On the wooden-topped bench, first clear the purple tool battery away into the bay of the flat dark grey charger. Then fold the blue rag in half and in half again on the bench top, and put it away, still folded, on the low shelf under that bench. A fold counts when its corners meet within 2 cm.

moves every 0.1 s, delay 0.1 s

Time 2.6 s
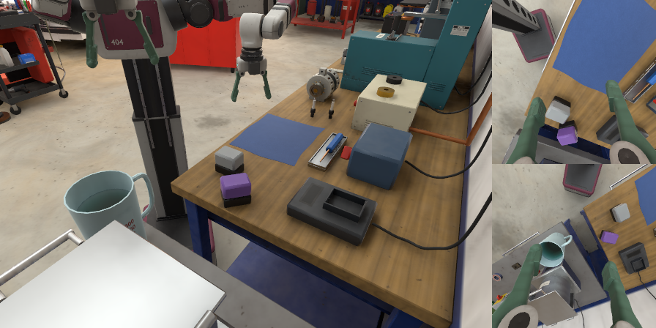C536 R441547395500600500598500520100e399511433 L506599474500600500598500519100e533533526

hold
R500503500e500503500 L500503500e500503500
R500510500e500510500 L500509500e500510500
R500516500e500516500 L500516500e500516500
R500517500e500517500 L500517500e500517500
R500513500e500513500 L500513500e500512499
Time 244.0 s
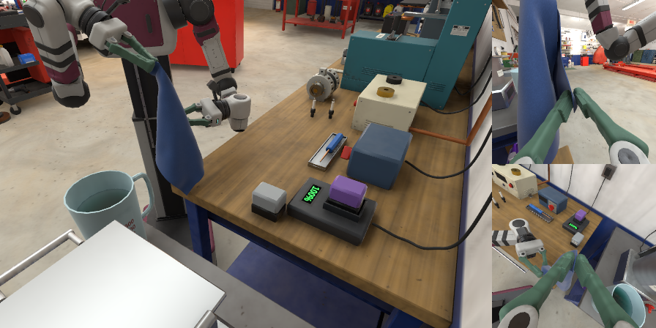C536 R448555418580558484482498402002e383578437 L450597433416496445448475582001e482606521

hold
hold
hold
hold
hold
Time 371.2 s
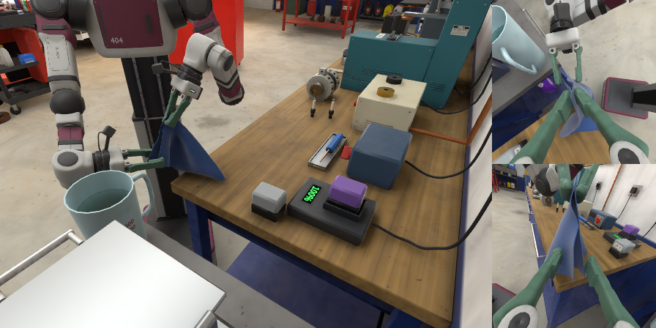C536 R441619418587520545545501411038e371591446 L447598429454582466444504583002e489597484

R503500498
R504501500
R504503501
R503503502
R503502502
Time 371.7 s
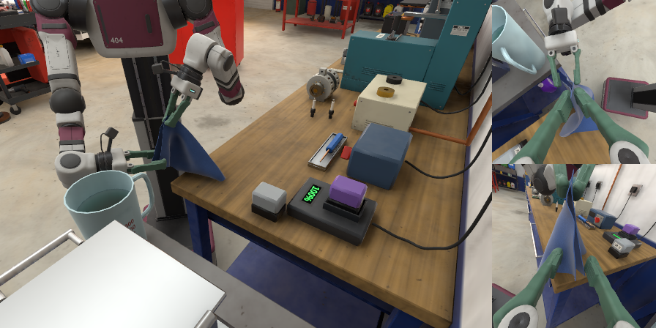C536 R443620418587520545545500411038e373590445 L447598428454582466444504583002e489597484

hold
hold
hold
R500500501
hold
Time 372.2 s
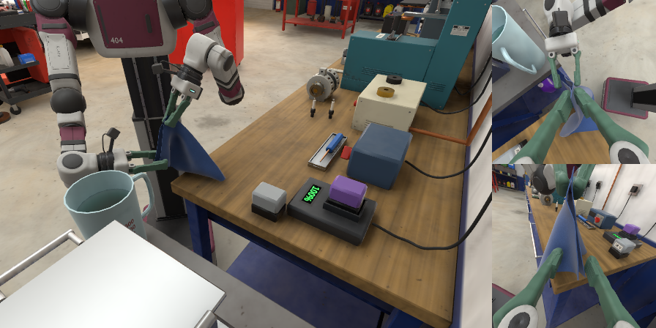C536 R443620418587520545545500411038e373590445 L447598428454582466444504583002e489597484

hold
hold
hold
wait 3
R500500500500500499508
R498499498
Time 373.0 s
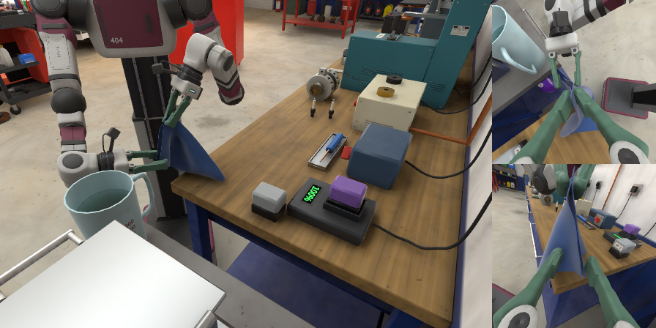C536 R443620418587520545545501411038e373590446 L447598429454582466444504583002e489597484

R496499497500500500516
R495499495
R496498494500500500513
R497498494
R498499494
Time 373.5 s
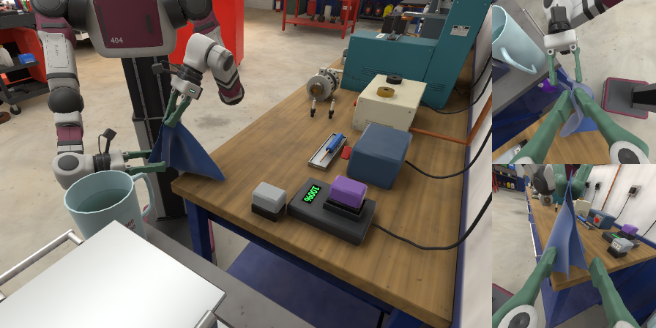C536 R442619416587519545545500411056e373589443 L447598429454582466444504583002e489597484

R500500495
R501500495
R501500496
R501500497
R501500498
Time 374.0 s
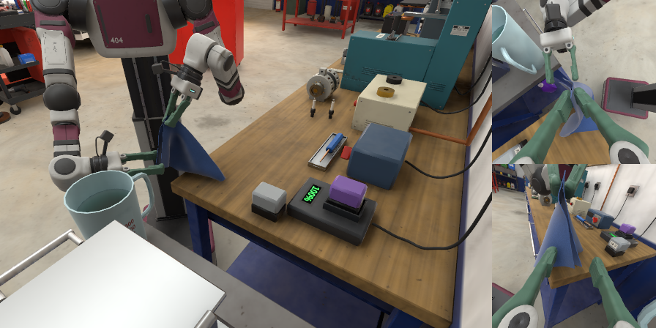C536 R441619413587519545545500411056e374584439 L447598428454582466444504583002e489597484

hold
hold
hold
hold
hold
